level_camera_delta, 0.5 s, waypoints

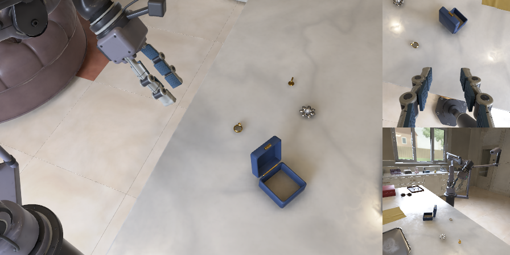R -80 453 420, 53 81 -25, -19 -17 -97, 43. Camera 1567, -7 81 58, 100 8 0

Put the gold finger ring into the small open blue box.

R576617583521507506500
